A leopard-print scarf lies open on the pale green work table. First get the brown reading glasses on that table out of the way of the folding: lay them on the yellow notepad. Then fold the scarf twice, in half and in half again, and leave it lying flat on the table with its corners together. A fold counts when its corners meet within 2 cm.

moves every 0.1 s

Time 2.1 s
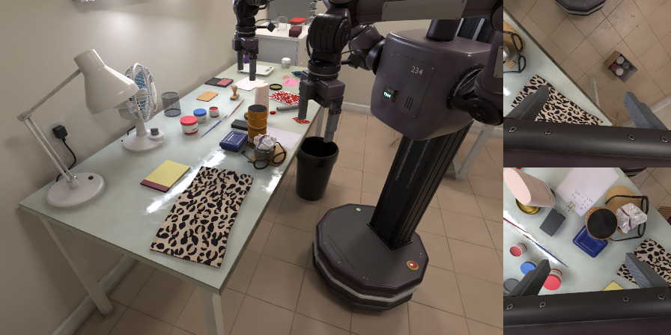C537 R493587505500600500537500407110e560517541 L537586404500600500537500407110e611512384

R502499499 L502499499
R502497500 L502497499
R502490500e498492497 L501491500e497492501
R501481500e498483497 L501482500e497483501
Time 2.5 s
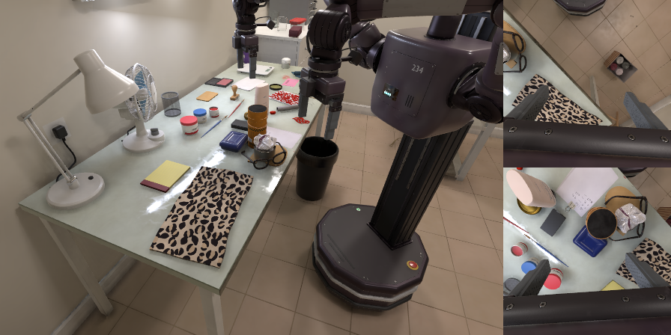C537 R493584505500600500537500407110e560516541 L536583404500600500537500407110e611510384

R501475499e498478496 L502476500e498479502
R502474499e498478494 L502474499e498479503
R502475499e498478495 L501475499e498479503
R501477500e498479496 L501478500e497480502
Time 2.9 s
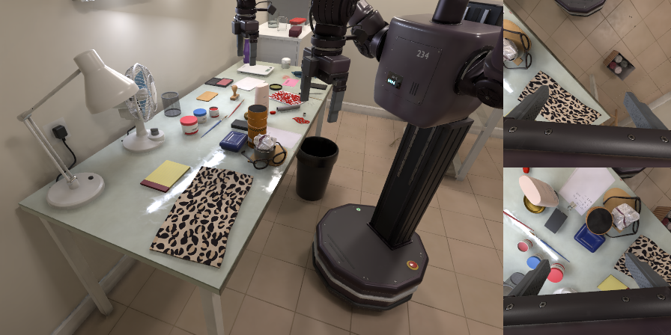C537 R494573505500600500537500407110e560506540 L537572404500600500537500407110e611500385

R501479500e498480497 L502480500e497481501
R502482499e497482498 L502483500e497482499
R502489499e496486500 L502489499e497486498
hold
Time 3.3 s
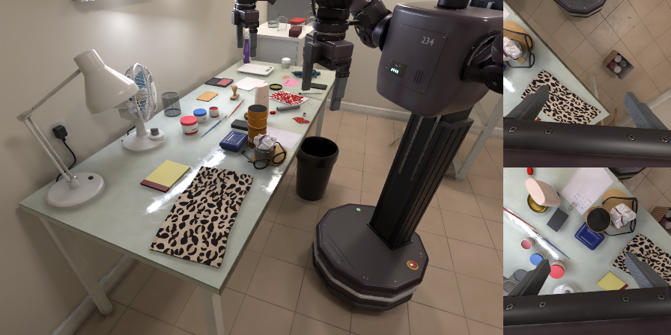C537 R493567505500600500537500407110e560498541 L537566404500600500536500407110e611492384

hold
hold
hold
hold
R512516490498499506488e506506522
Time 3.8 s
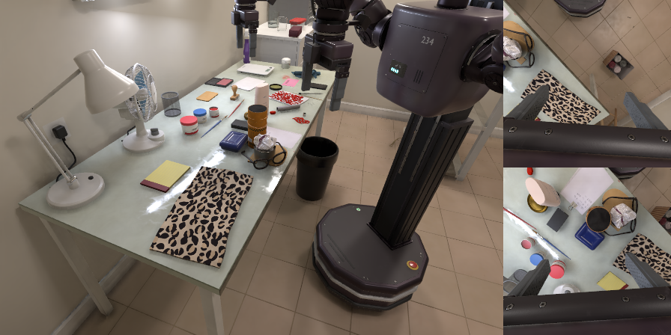C537 R493567505500600500537500407110e560497541 L537567404500600500537500407110e611492384

R523534479495499512476e511514542
R528539475492499514500e509521544
R527539474492498514464e504525536
R526539472492498514500
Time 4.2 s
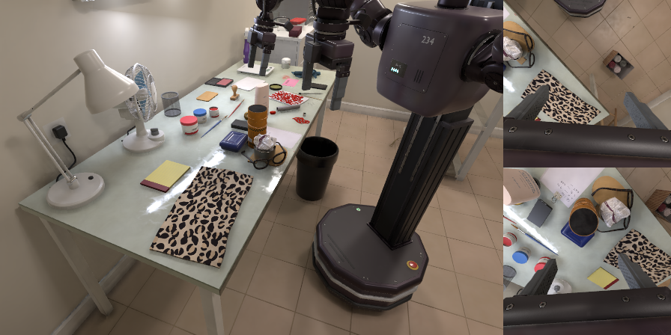C537 R503583495481598491539499408082e564505559 L537566405500600500537500407110e611492384

R526539472493498514480
R526538473493498514500
R527538474492498514489
R526537475492498514500
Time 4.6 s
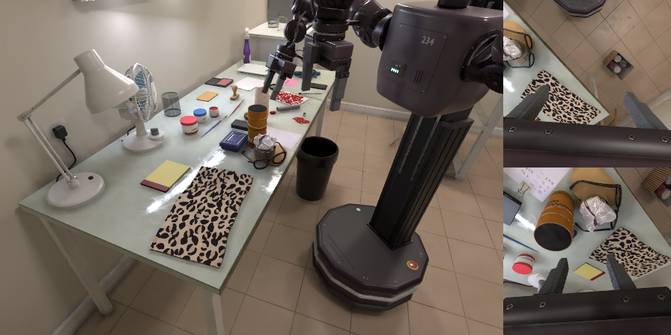C537 R514601484461590480542498409051e562514565 L537567404500600500537500407110e611492384

R526537476493499513488
R526537476493499513500
R526537475493498514490
R523537477493498513500
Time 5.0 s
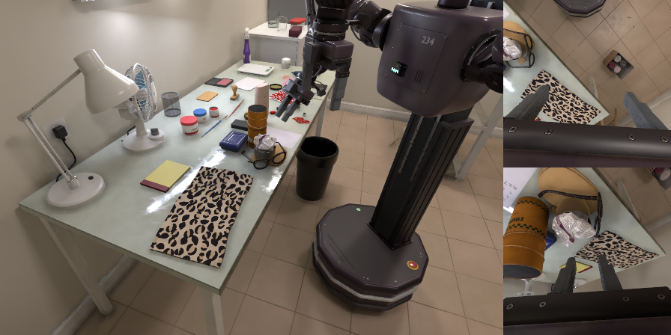C537 R525617473445578470544497410028e551517554 L537567404500600500537500407110e611492384

R519537480494498511500e467535469
R509538486497499507500e475539479
R500537492e482522473
R498524496e490505476
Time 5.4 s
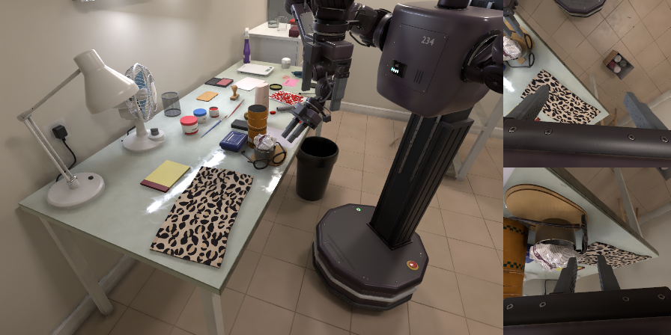C537 R529632467437570465545496411029e540530541 L537567404500600500537500407110e611492384

hold
hold
hold
R501500500
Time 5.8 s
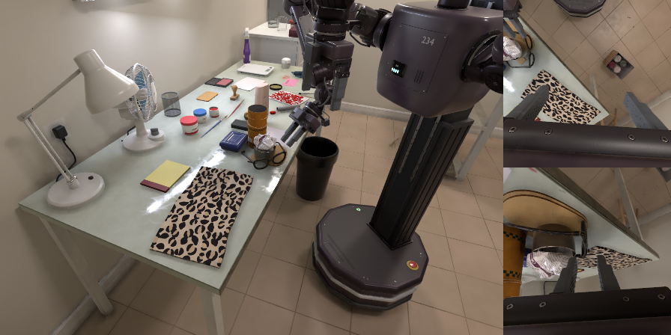C537 R529636466437570465546496411029e539530539 L537567404500600500537500407110e611492384

hold
R500489499e504500512
R499470499500500499500
R496458502
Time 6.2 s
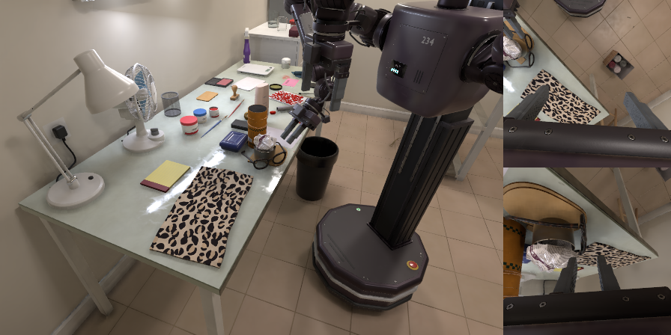C537 R528630466438570465546496411029e541529544 L536567404500600500537500407110e611492384

R492456504
R488456503501500500500
R485456503
R483456504
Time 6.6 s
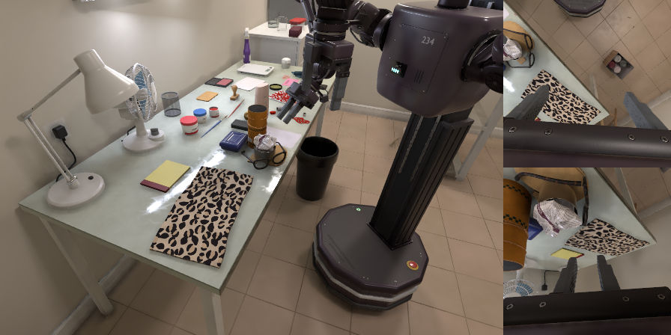C537 R523611468438571465546496411029e550521555 L537567404500600500537500407110e611492384

R483456504e520493524
R488467503e513498516
R495485502
R499496500
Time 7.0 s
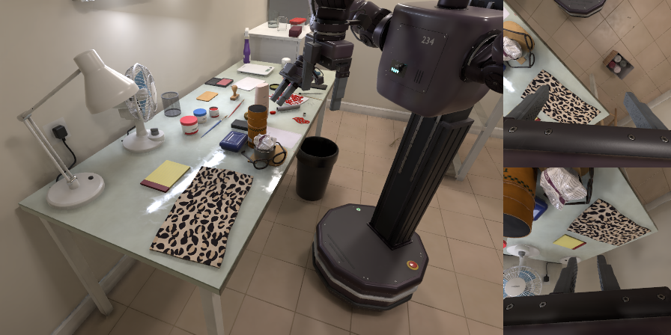C537 R518598469439571465546496411029e557520563 L537567405500600500537500407110e611492384

hold
hold
L502499500
hold
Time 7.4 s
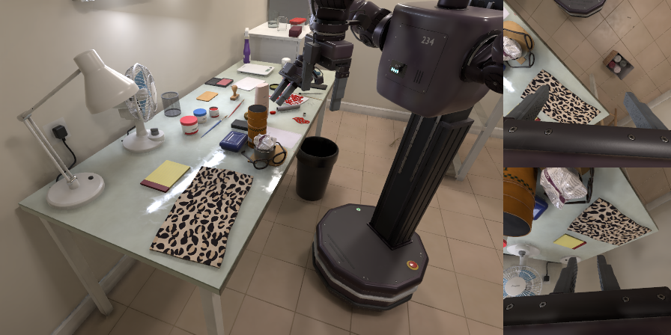C537 R517597469438571465546496411029e557519562 L537567404500600500537500407110e611492384

R503499499
hold
hold
hold
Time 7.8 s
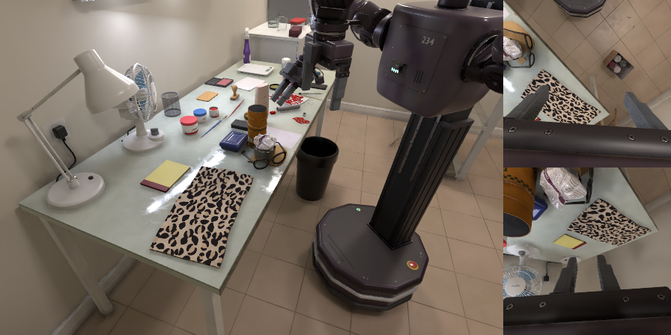C537 R518597469438571465546496411029e556519562 L537567404500600500537500407110e611492384

R501499500
R499497502
R496495506500501502500
R493493510500502503500e506501508
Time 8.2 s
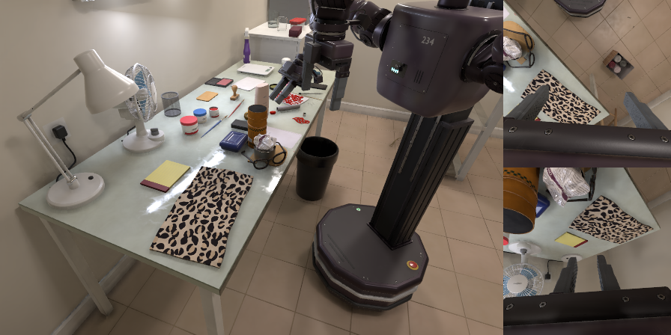C537 R516596471437570466545497411029e557520564 L537567404500600500537500407110e611492384

R490492513500502503500e510501511
R487489516501502504500e512503514
R486487519501502505500e514507517
R486486520500502505500e517509519
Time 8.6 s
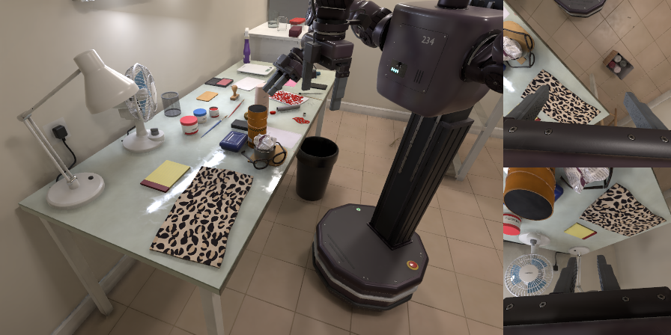C537 R510592478432566468543500410029e563522571 L537566404500600500537500407110e611492384

R487486521499503505500e518513520
R487486521499502506500e518517519
R489487518499501506500e517520518
R491488514498500505500e515524516
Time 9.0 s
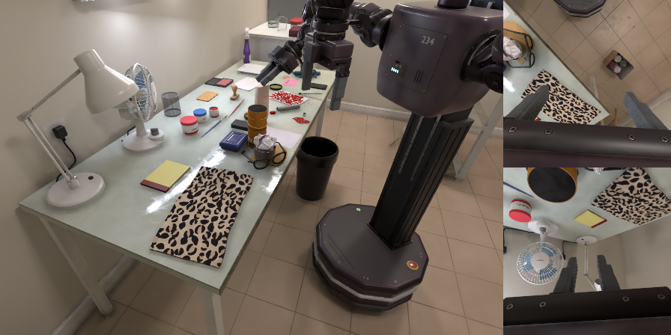C537 R504586487426560468540502409029e572530580 L537566405500600500537500407110e611492384

R493489509498499505500e512530514
R495491504497499505500e510533511
R496496501496499504500e506537509
R497504499496501502500e501544502
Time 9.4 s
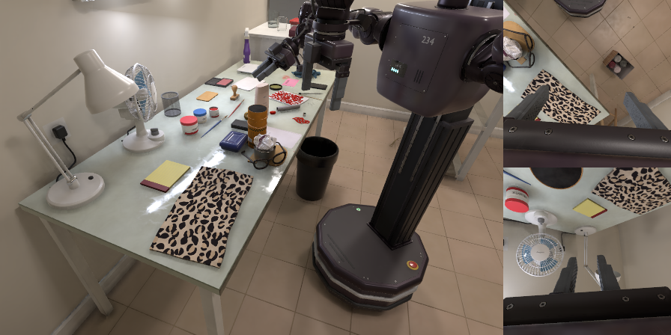C537 R502584489423554465542500409029e577546586 L537566404500600500537500407110e611492384

R500514498496504501500e498549497
R503522493496506499500e493551493
R507525487496505497500e491550486
R510520478e487546481
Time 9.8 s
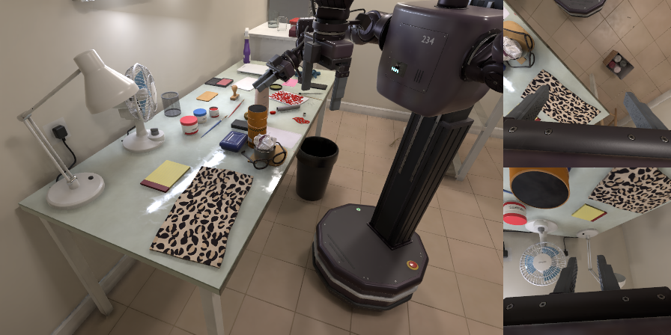C537 R502592485422553466536494407029e574566582 L537566404500600500537500407110e611492384

R513518472499500499500e485543477
R515513468499498499500e484537474
R516510467500497500500e485530473
R516506468501496501500e485524474
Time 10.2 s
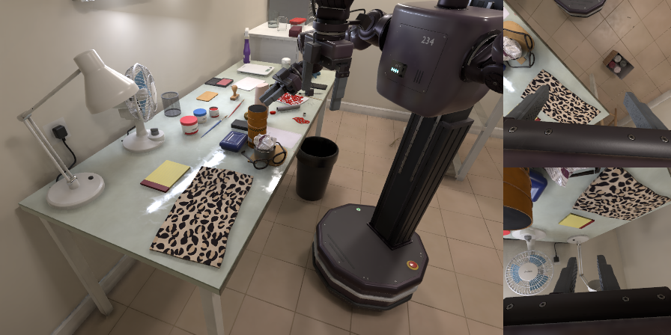C537 R508599470423553464538493408029e568583572 L537566404500600500537500407110e611492384

R516503470501495501500e486519475
R515500473501495502500e489514477
R514499478501496502500e491510481
R511498483501497501500e491508485
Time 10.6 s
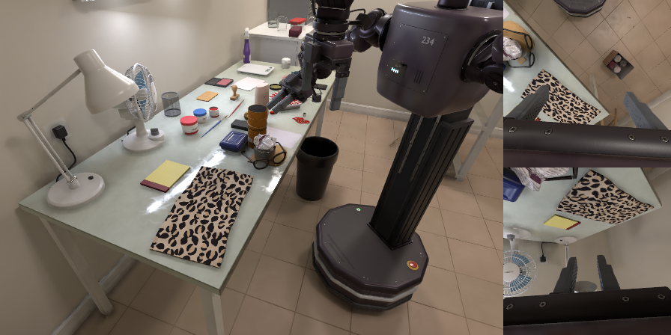C537 R514600459425552460545495411029e563589562 L537566404500600500537500407110e611492384

R508498489500498501500
R504499494
hold
hold
hold
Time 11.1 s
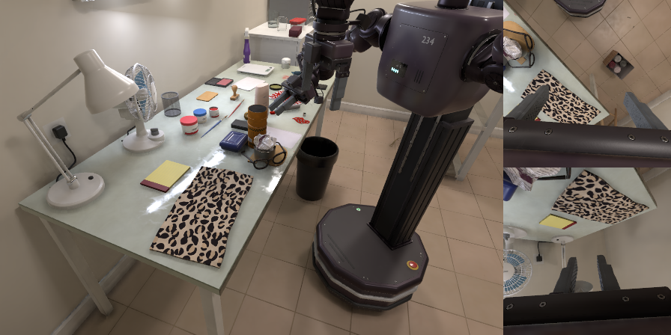C537 R515600457425552459546495411029e561590560 L537567404500600500537500407110e611492384

hold
R510516506503500495500
R519534511505499491500
R522540512506499489500
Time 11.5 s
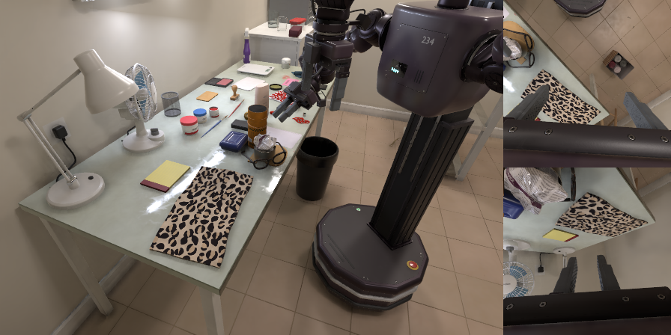C537 R520610461430560461546496411029e564592561 L537567404500600500537500407110e611492384

R522541513506500489500e508503506
R518541511505500491500
R514540509504500493500
R510536506
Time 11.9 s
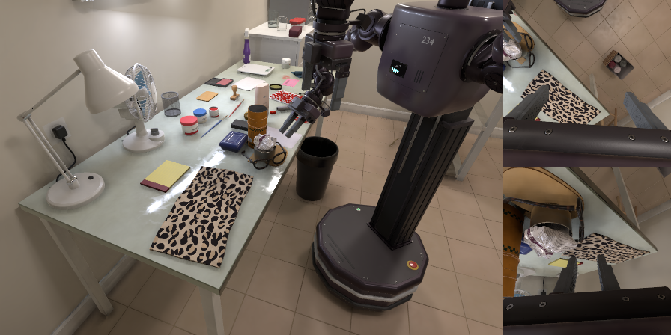C537 R527627465439571465545496411029e569590567 L537567404500600500537500407110e611492384

R506531503
R502521504
R500508502
R501501500
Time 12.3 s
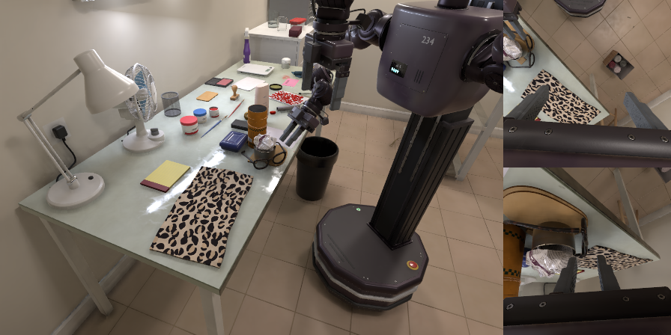C537 R528635466439571465545496411029e570583573 L537566404500600500537500407110e611492384

hold
hold
R497512496
R492524494
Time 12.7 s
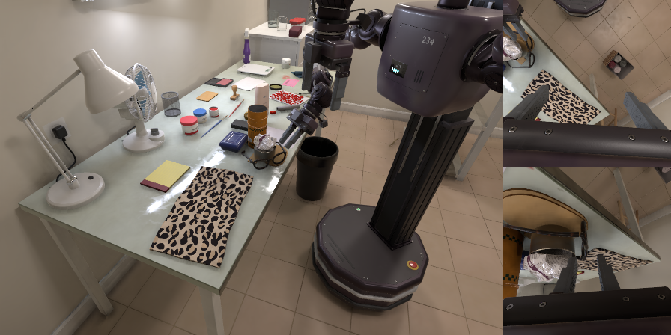C537 R526639465439571465545496411029e570583573 L537566405500600500537500407110e611492384

R491526494
R493522495
R495519496
R496515497
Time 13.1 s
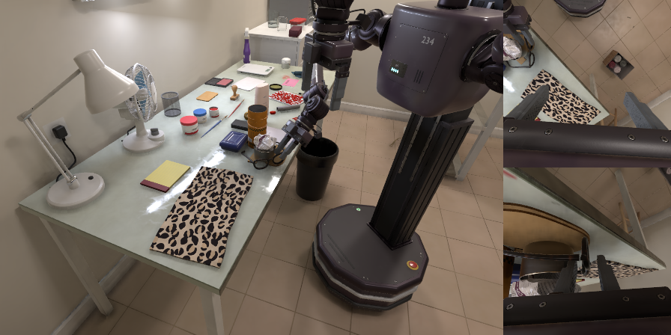C537 R523649463439571465546496411029e569587570 L537567404500600500537500407110e611492384

R498508498
hold
hold
R502499500500500500472
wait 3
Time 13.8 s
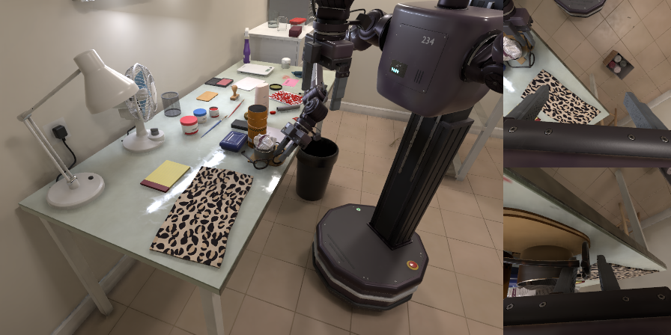C537 R522650463439571465546496411029e569588569 L537566404500600500537500407110e611492384

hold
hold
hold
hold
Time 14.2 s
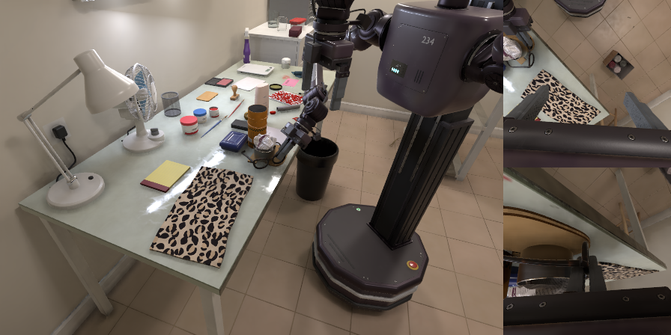C537 R522650463438571465546496411005e569588569 L537566404500600500537500407110e611492384

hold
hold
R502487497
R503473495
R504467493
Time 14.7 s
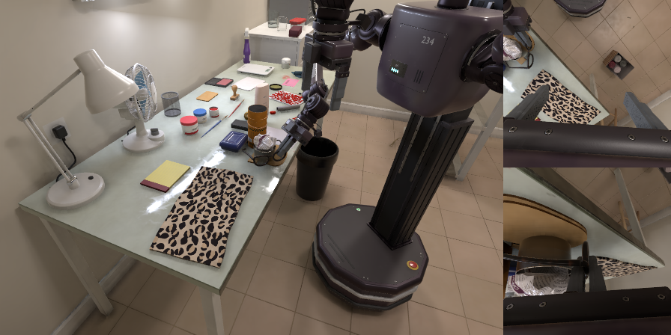C537 R523644462439571465546496411006e569588569 L537567404500600500537500407110e611492384

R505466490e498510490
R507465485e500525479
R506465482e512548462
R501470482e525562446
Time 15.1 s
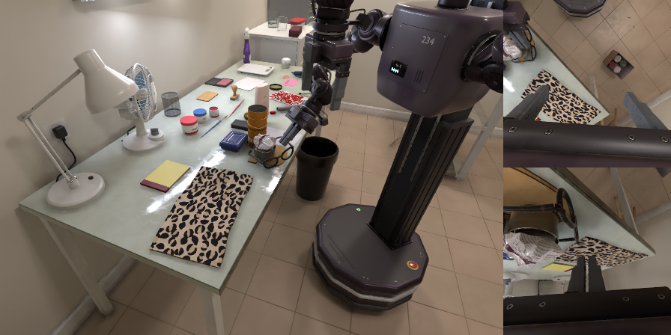C537 R525629456439571465546495411000e571599560 L537567404500600500537500407110e611492384

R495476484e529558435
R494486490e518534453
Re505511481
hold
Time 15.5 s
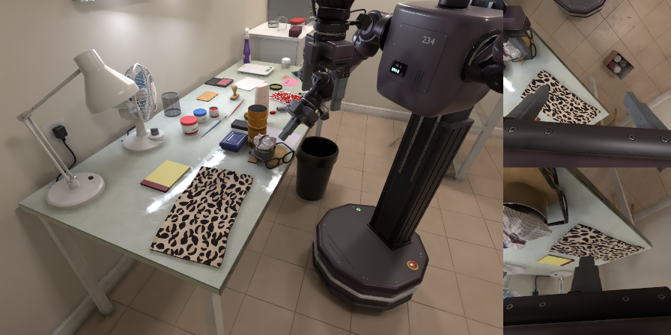C537 R523622452439571465546496411000e579614543 L537567404500600500537500407110e611492384

hold
R507503507499498501511e488478533
R513508513499496502500e481456563
R515509517498495503522e485444566
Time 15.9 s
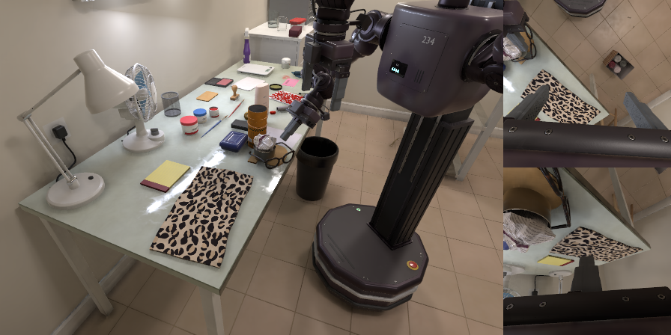C537 R525624455438570463548496412000e575605556 L537567404500600500537500407110e611492384

R516510517498494503500e487439557
R516511518498493503500e494440546
R516514519498494503515
R516518520498495503500
